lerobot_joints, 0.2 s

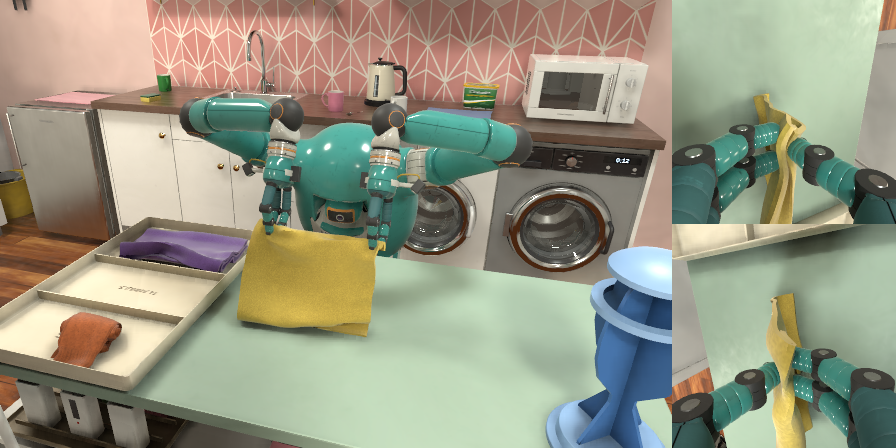R joints 151 49 -84 90 -85 89 72, 587 -23 985, 43 0 -90, -90 0 -43, 1, tips 0 -9 143, 12 8 145, -12 9 145. L joints 148 75 -84 101 -84 88 57, 590 194 987, 42 0 -91, 91 -1 42, 3, tips 0 10 144, 12 -10 145, -12 -9 145. Torso joints 280. Base. Camera 1433 367 1408, -88 -26 -41, -29 96 1
{"right_j1.pos": 150.7, "right_j2.pos": 49.3, "right_j3.pos": -84.5, "right_j4.pos": 89.5, "right_j5.pos": -85.1, "right_j6.pos": 88.6, "right_j7.pos": 72.4, "right_grip.pos": 1, "right_thumb_x.pos": 0.0, "right_thumb_y.pos": -9.1, "right_thumb_z.pos": 142.9, "right_index_x.pos": 11.5, "right_index_y.pos": 8.4, "right_index_z.pos": 144.9, "right_middle_x.pos": -11.5, "right_middle_y.pos": 9.0, "right_middle_z.pos": 144.9, "left_j1.pos": 147.6, "left_j2.pos": 75.5, "left_j3.pos": -84.4, "left_j4.pos": 101.0, "left_j5.pos": -84.2, "left_j6.pos": 87.7, "left_j7.pos": 57.1, "left_grip.pos": 2, "left_thumb_x.pos": 0.0, "left_thumb_y.pos": 10.5, "left_thumb_z.pos": 143.9, "left_index_x.pos": 11.5, "left_index_y.pos": -9.9, "left_index_z.pos": 145.3, "left_middle_x.pos": -11.5, "left_middle_y.pos": -9.0, "left_middle_z.pos": 144.6, "t1.pos": 280.1, "forward.pos": 0.0, "left.pos": 0.0, "turn_left.pos": 0.0}

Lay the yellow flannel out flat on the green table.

{"right_j1.pos": 149.5, "right_j2.pos": 49.7, "right_j3.pos": -84.0, "right_j4.pos": 91.7, "right_j5.pos": -82.7, "right_j6.pos": 89.2, "right_j7.pos": 74.0, "right_grip.pos": 0, "right_thumb_x.pos": 0.0, "right_thumb_y.pos": 10.2, "right_thumb_z.pos": 132.4, "right_index_x.pos": 11.5, "right_index_y.pos": -6.8, "right_index_z.pos": 137.6, "right_middle_x.pos": -11.5, "right_middle_y.pos": -6.6, "right_middle_z.pos": 137.6, "left_j1.pos": 146.5, "left_j2.pos": 76.6, "left_j3.pos": -84.2, "left_j4.pos": 103.6, "left_j5.pos": -82.0, "left_j6.pos": 88.3, "left_j7.pos": 58.4, "left_grip.pos": 0, "left_thumb_x.pos": 0.0, "left_thumb_y.pos": -10.7, "left_thumb_z.pos": 131.8, "left_index_x.pos": 11.5, "left_index_y.pos": 7.1, "left_index_z.pos": 137.3, "left_middle_x.pos": -11.5, "left_middle_y.pos": 6.8, "left_middle_z.pos": 137.3, "t1.pos": 280.1, "forward.pos": -0.1, "left.pos": -0.1, "turn_left.pos": 0.0}
